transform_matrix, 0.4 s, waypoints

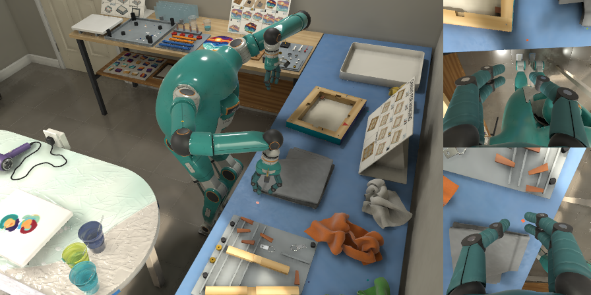R 506 -378 944, -6 -11 -99, -92 -38 9, 24, tips 0 -21 146, 12 20 147, -12 20 147. L 293 137 1052, 0 1 -100, -1 -100 -1, 40, tips 0 29 146, 12 -28 147, -12 -28 147. Base. Camera 907 -1250 2027, -41 62 -67, 86 50 -7
right matrix: 0.384 -0.922 -0.055 0.506 -0.920 -0.376 -0.111 -0.378 0.082 0.094 -0.992 0.944; gripper: 0.024; thumb: 0.000 -0.021 0.146; index: 0.012 0.020 0.147; middle: -0.012 0.020 0.147
left matrix: 1.000 -0.007 0.004 0.293 -0.007 -1.000 0.008 0.137 0.004 -0.008 -1.000 1.052; gripper: 0.040; thumb: 0.000 0.029 0.146; index: 0.012 -0.028 0.147; middle: -0.012 -0.028 0.147
base: 0.000 0.000 0.000

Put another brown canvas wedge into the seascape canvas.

right matrix: 0.384 -0.922 -0.057 0.506 -0.920 -0.376 -0.113 -0.377 0.082 0.096 -0.992 0.944
left matrix: 1.000 -0.007 0.005 0.293 -0.007 -1.000 0.007 0.137 0.004 -0.007 -1.000 1.052
base: -0.003 0.000 -0.026
